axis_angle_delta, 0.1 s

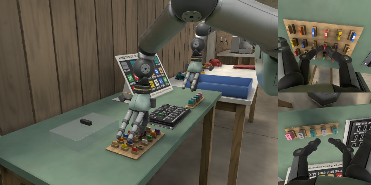R 401 -205 93, 2 12 -99, 18 98 12, 21, tips 0 -20 145, 23 102 129, 0 18 146, -23 102 129. L 524 288 32, 2 12 -99, -17 -98 -12, 2, tips 0 10 145, 23 -100 132, 0 -9 147, -23 -103 129. Base. Camera 262 951 373, 36 -90 -26, -93 -37 -1

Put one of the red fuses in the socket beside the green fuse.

right position: 0.0 0.0 0.0; gripper: 2.0; thumb: 0.0 0.0 0.0; index: 0.0 0.0 0.0; middle: 0.0 0.0 0.0; ring: 0.0 0.0 0.0
left position: 0.0 0.0 0.0; gripper: 0.0; thumb: 0.0 -2.1 -1.2; index: 0.0 0.5 0.4; middle: 0.0 3.1 -2.0; ring: 0.0 0.6 0.5
base: 0.0 0.0 0.0
